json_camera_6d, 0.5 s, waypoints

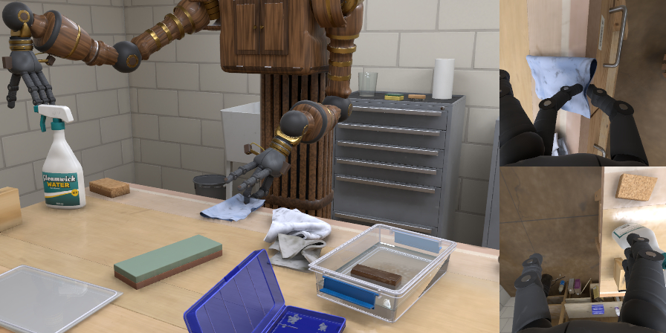R -614 -172 1422, 1 97 25, 86 12 -49, 126, tips 0 -75 145, 23 74 147, 0 74 147, -23 74 147. L 0 86 1366, -51 86 -6, 44 33 84, 2, tips 0 12 145, 23 -102 129, 0 -7 147, -23 -103 129. Camera 436, -1 -97 -25
{"right": {"position": [-0.614, -0.172, 1.422], "rotation": [0.509, -0.218, 0.833, 0.861, 0.119, -0.495], "gripper": 0.126, "thumb": [0.000, -0.075, 0.145], "index": [0.023, 0.074, 0.147], "middle": [0.000, 0.074, 0.147], "ring": [-0.023, 0.074, 0.147]}, "left": {"position": [0.000, 0.086, 1.366], "rotation": [-0.738, -0.401, 0.544, 0.439, 0.326, 0.837], "gripper": 0.002, "thumb": [0.000, 0.012, 0.145], "index": [0.023, -0.102, 0.129], "middle": [0.000, -0.007, 0.147], "ring": [-0.023, -0.103, 0.129]}}

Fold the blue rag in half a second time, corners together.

{"right": {"position": [-0.614, -0.172, 1.422], "rotation": [0.510, -0.218, 0.832, 0.860, 0.119, -0.496], "gripper": 0.126, "thumb": [0.000, -0.075, 0.145], "index": [0.023, 0.074, 0.147], "middle": [0.000, 0.074, 0.147], "ring": [-0.023, 0.074, 0.147]}, "left": {"position": [-0.009, 0.058, 1.343], "rotation": [-0.734, -0.402, 0.547, 0.433, 0.344, 0.833], "gripper": 0.000, "thumb": [0.000, 0.005, 0.143], "index": [0.023, -0.102, 0.129], "middle": [0.000, 0.003, 0.145], "ring": [-0.023, -0.102, 0.129]}}
